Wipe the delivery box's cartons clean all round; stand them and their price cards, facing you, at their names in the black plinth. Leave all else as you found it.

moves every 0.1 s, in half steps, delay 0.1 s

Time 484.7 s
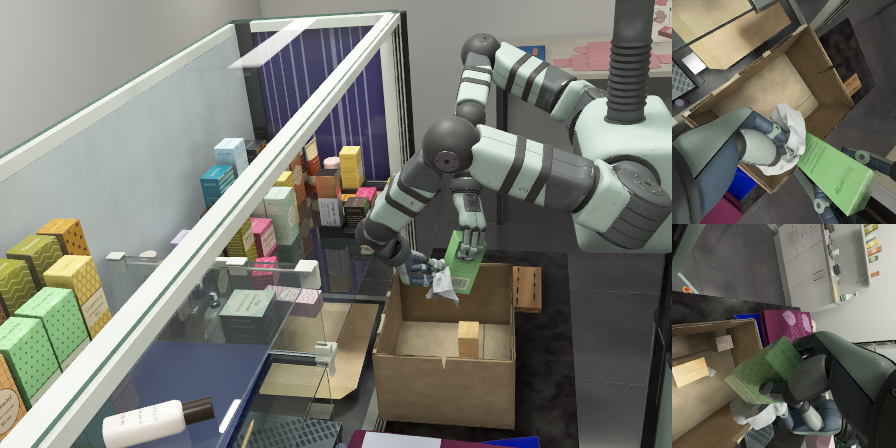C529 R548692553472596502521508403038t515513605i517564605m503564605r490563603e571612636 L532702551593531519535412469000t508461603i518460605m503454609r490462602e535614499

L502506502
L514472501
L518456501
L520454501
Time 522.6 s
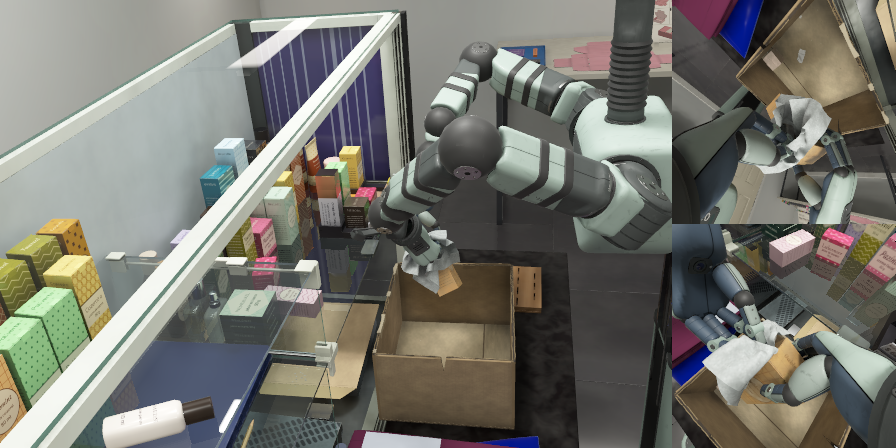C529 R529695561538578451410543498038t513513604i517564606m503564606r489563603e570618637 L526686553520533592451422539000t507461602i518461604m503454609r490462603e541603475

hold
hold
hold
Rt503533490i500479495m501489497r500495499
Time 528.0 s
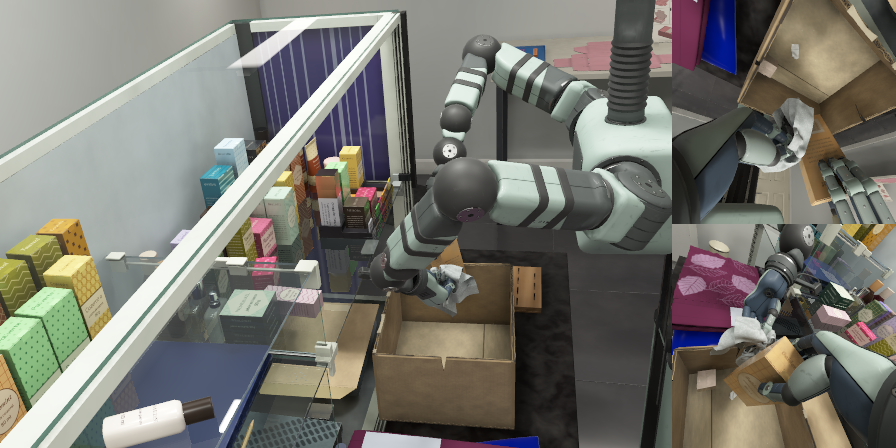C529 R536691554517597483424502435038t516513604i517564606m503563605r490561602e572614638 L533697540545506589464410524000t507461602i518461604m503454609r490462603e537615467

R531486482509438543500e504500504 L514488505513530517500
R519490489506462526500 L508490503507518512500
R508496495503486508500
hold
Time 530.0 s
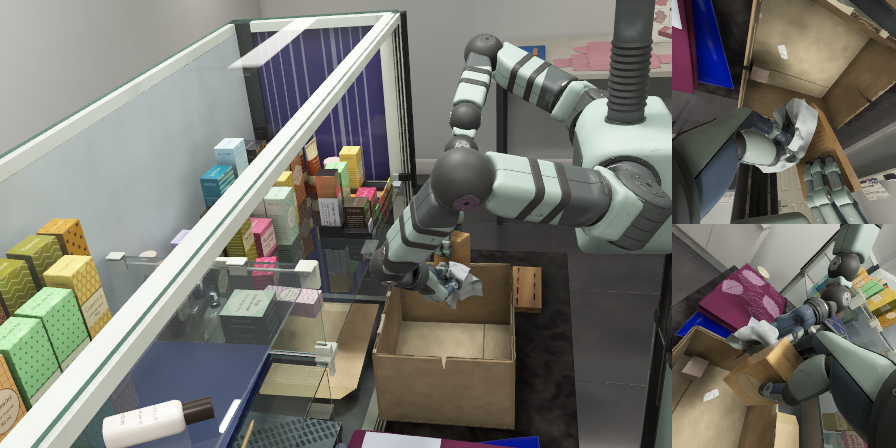C529 R540689552500600491448492415038t515513604i518564606m503563605r490562603e573613638 L535696541556505582475406522000t507461602i518461604m503454609r490462603e537613471

Rt499533490r500496499 L509500509
L509500509
L509500509
L509500509
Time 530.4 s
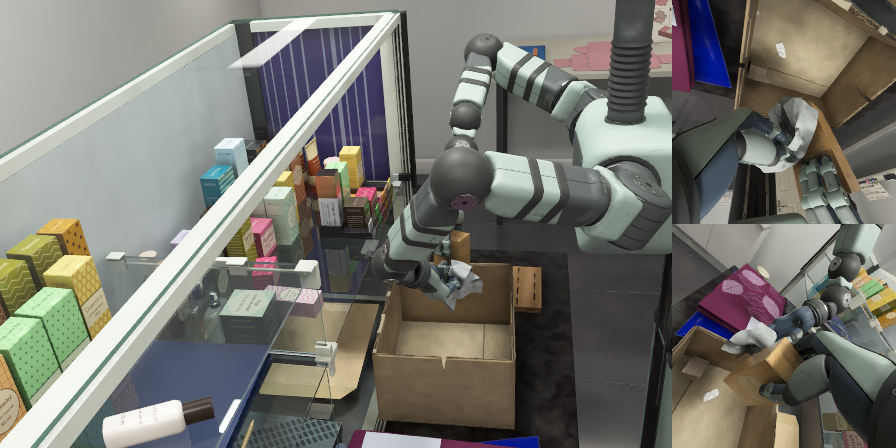C529 R540689552500600491448492415038t514512604i518563606m503563605r490562603e573613638 L537696543557505582475406522000t507461602i518461604m503454609r490462603e536613472

L507500510
L507500510502500500500
R502498500t503534490i499481495 L502498498500500500500
hold
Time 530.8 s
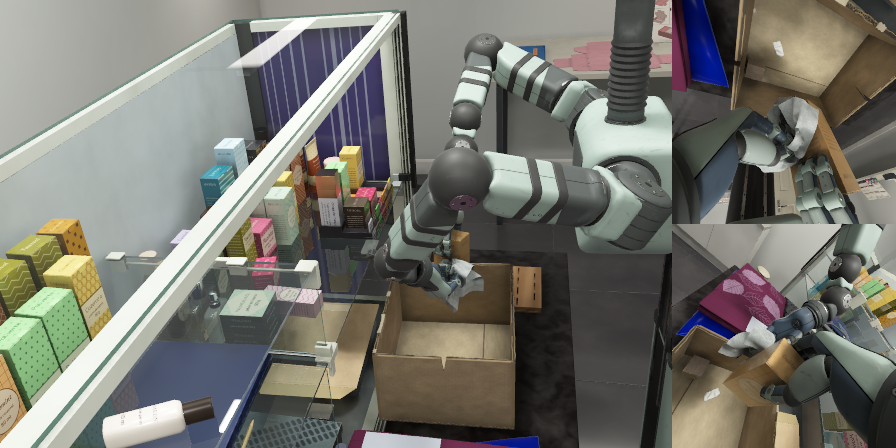C529 R540690552500600491448492415038t512512604i518562605m504562605r490562603e573613638 L537696544557504582475406522000t507461602i518461604m503454609r490462603e536613472

hold
hold
hold
hold
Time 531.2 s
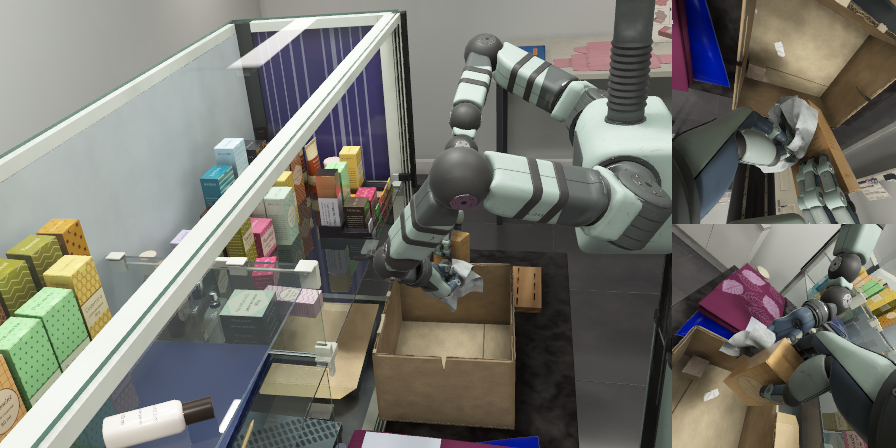C529 R540690552500600491448492415038t513512605i517563605m503562605r490562602e573614638 L537696543556505582475406523000t507461602i518461604m503454609r490462603e536613472

Rt504535490
hold
hold
hold
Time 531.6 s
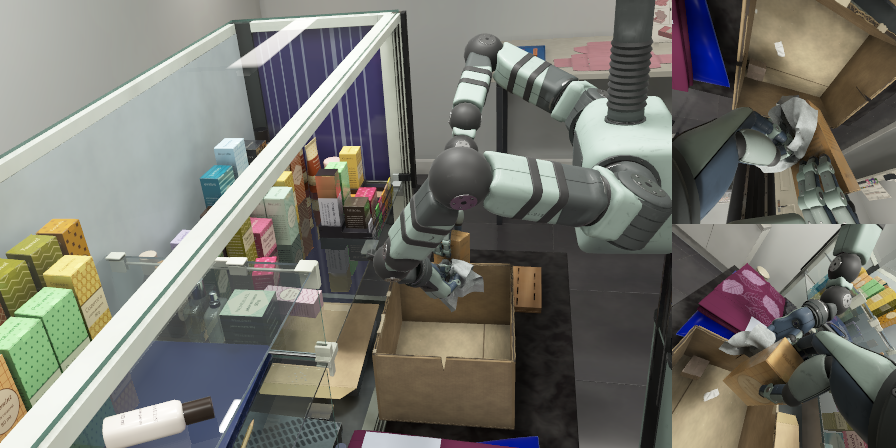C529 R540690552500600491448492415038t514512605i517563605m503562605r490562602e573614638 L537696543556505582475406523000t507461602i518461604m503454609r490462603e536613472

hold
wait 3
L502516502502500502500
L500534504
L498540504
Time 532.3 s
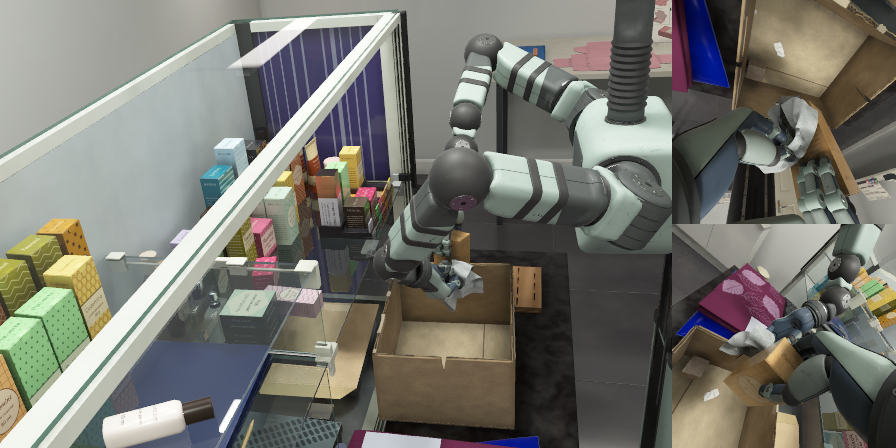C529 R540690552500600491448492415038t514512605i517563606m503562605r490562602e573614638 L537699544556504582476405522000t507461602i518461604m503454609r490462603e535616473

L496540504
L498540506
L500534506502500500500
L498504506
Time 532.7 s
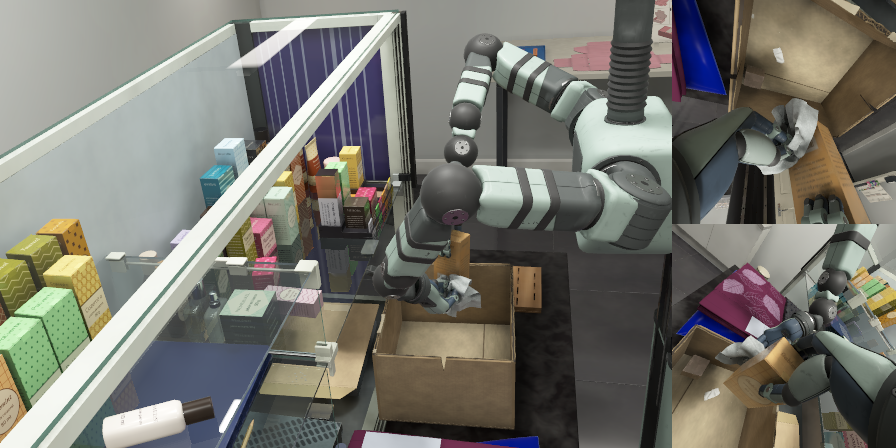C529 R540690553501600491448493415038t514512605i517563606m503562605r490562602e573613638 L536708544556504582475406522000t507461602i518461604m503454609r490462603e532623475

L498472506
L501458508
L501456508
L501454508
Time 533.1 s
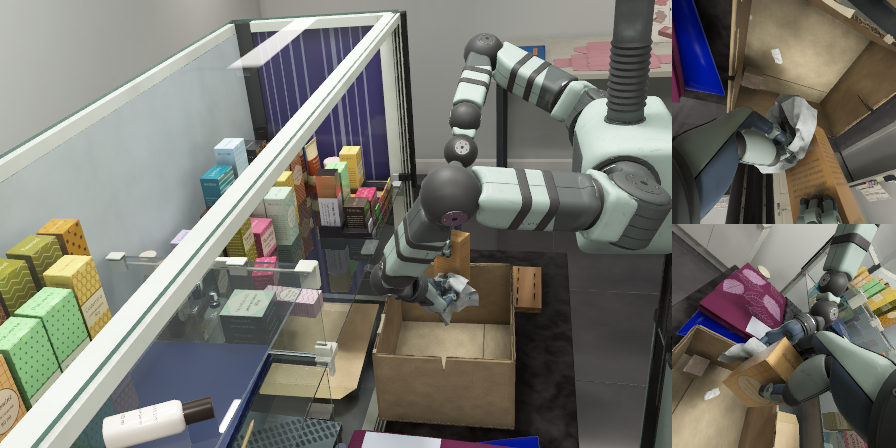C529 R540689553501600491448493415038t514512605i517563606m503562605r490562602e573613638 L535703545556504583475405521000t507460602i518461604m503454609r490462603e534619474

L501458510
L499488508
L498520504
L498534504
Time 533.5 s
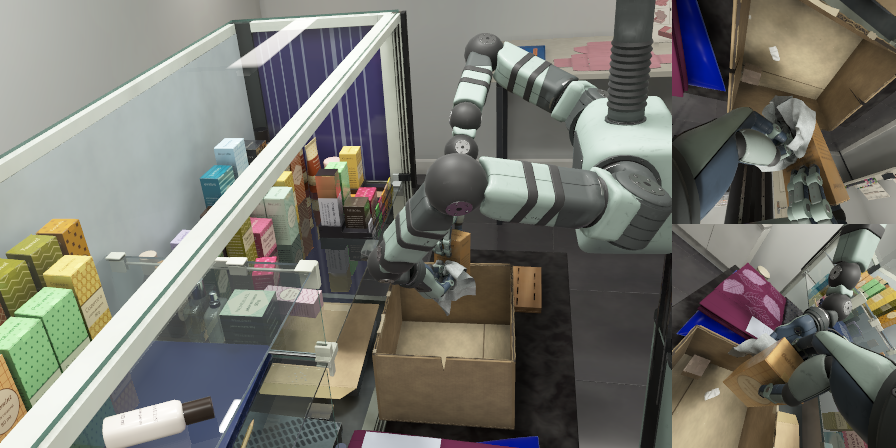C529 R540690553501600491448493415038t514511605i517562605m503562605r490561602e573613638 L534699546557504582475405521000t507460602i518461604m503454609r490462603e534618474

L498538504500500500500
L498540504
L498534504
L498504504
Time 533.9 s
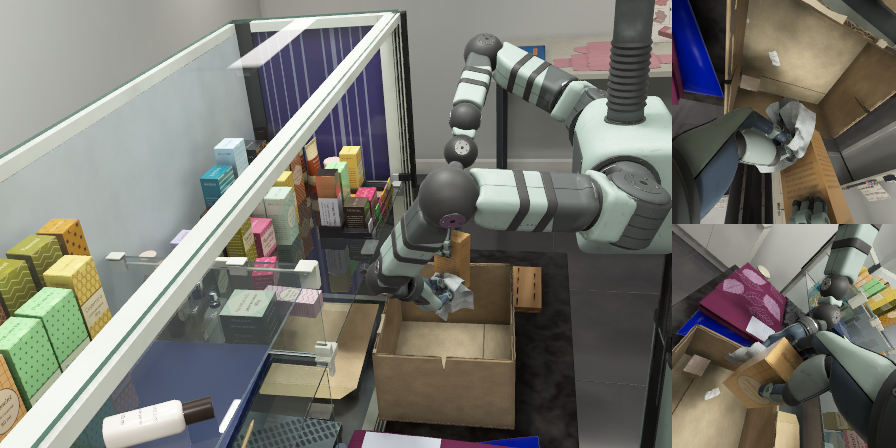C529 R540690553501600491448493415038t514511605i517563606m503562605r490561602e573613638 L533708547557504582475406521000t507460602i518461604m503454609r490462603e532625477

L498472506
L500458506
L500456506
L501454508
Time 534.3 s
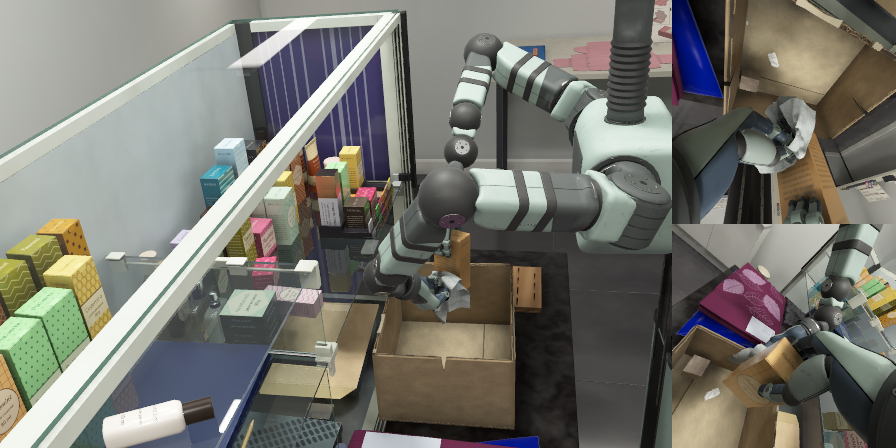C529 R540690552501600491448493415038t515511605i517563606m503562605r490561602e573613638 L532703547556504582475405521000t507460602i518461604m503454609r490462603e533620476

L498458504
L491472491
R504500498500496502500 L484486479504504502500
R510502499507480510500 L483496487521522513500
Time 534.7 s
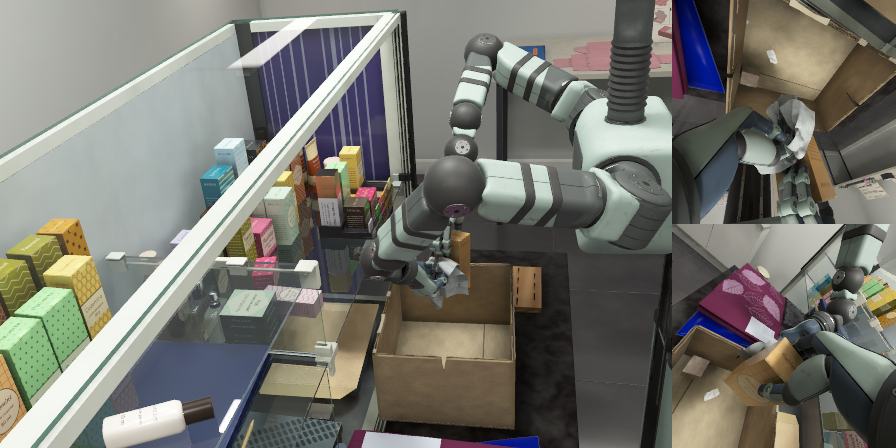C529 R540689552500600491448492415038t515512605i517563606m503562605r490561602e573613638 L530696547557504582476405521000t507460602i518461604m503454609r490462603e534617474

R518504499511460519500 L488498505540542525500
R520504501514452523500 L489494513545552533500
R520504503514452521500 L493488513539554539500
R522504502514452521500 L511472515533554544500
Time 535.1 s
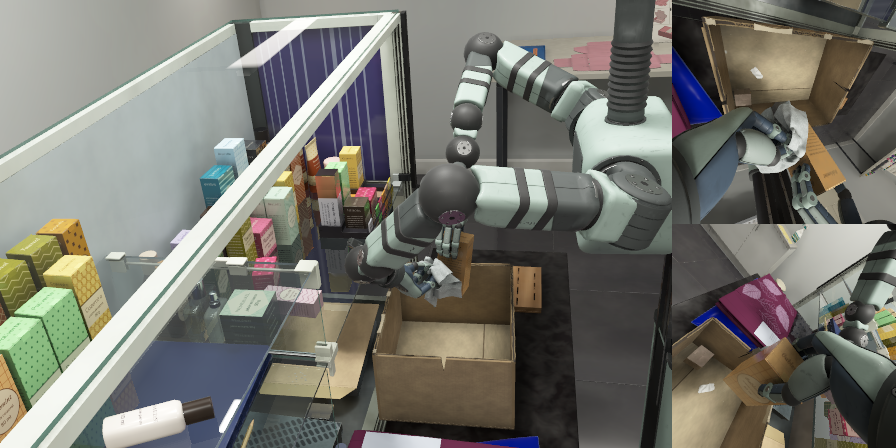C529 R542691552488599498476495403038t515512605i517563606m503562605r490561602e573612637 L527695546580497560498400498000t507460602i518461604m503454609r490462603e532621481

R524504502514452523500 L532454520528554548500
R524504500514452523500e495496490 L542446523520552553500
R522504500514456521500 L540448521512548551500
R514502501509472513500 L525468512506530532500
